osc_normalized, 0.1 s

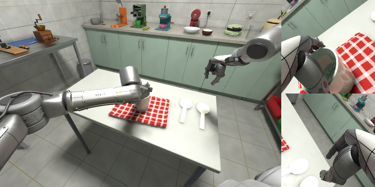R 469 -520 222, 8 -2 -100, 98 -20 8, 18, tips 15 27 134, 17 75 135, 7 47 80, -11 43 71. L 611 -234 79, 3 -3 -100, -74 67 -4, 104, tips 7 26 126, 25 -128 125, 6 -128 126, -12 -128 122. Head -21 39. Camera 134 -35 533, 72 -28 -63, -36 -93 0

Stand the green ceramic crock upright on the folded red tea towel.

[0.000, 0.000, 0.000, 0.000, 0.000, 0.000, 0.65, 0.000, 0.000, 0.000, 0.000, 0.000, 0.000, 0.000, 0.000, 0.000, 0.000, 0.000, 0.000, 0.000, -0.002, 0.029, 0.000, 0.000, 0.000, -1.00, 0.000, 0.000, 0.000, 0.000, 0.000, 0.000, 0.000, 0.000, 0.000, 0.000, 0.000, 0.000, 0.000, 0.000]
